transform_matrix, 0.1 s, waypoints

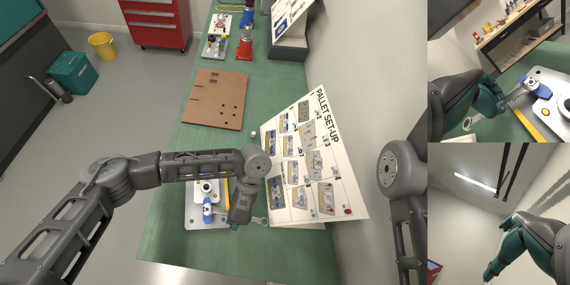R 605 -152 1693, 90 23 -37, 38 -1 92, 96, tips 15 -12 123, 21 106 124, 4 106 125, -13 107 122. L 324 -47 971, -4 1 -100, 99 -13 -4, 12, tips 16 -32 124, 24 -59 126, 7 -59 125, -10 -43 56. Base. Head 6 60. Camera 226 7 1598, 49 5 -87, 11 -99 0
right matrix: -0.209 0.382 0.900 0.605 0.973 -0.009 0.230 -0.152 0.096 0.924 -0.369 1.693; gripper: 0.096; thumb: 0.015 -0.012 0.123; index: 0.021 0.106 0.124; middle: 0.004 0.106 0.125; ring: -0.013 0.107 0.122
left matrix: 0.128 0.991 -0.042 0.324 0.992 -0.128 0.013 -0.047 0.007 -0.043 -0.999 0.971; gripper: 0.012; thumb: 0.016 -0.032 0.124; index: 0.024 -0.059 0.126; middle: 0.007 -0.059 0.125; ring: -0.010 -0.043 0.056
base: 0.000 0.000 0.000
head: 0.110 1.050

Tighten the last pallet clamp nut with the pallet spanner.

right matrix: -0.209 0.382 0.900 0.604 0.973 -0.010 0.230 -0.151 0.097 0.924 -0.370 1.692
left matrix: 0.240 0.970 -0.040 0.312 0.971 -0.239 0.026 -0.042 0.016 -0.046 -0.999 0.971; gripper: 0.000; thumb: 0.020 -0.057 0.114; index: 0.022 -0.047 0.121; middle: 0.006 -0.051 0.122
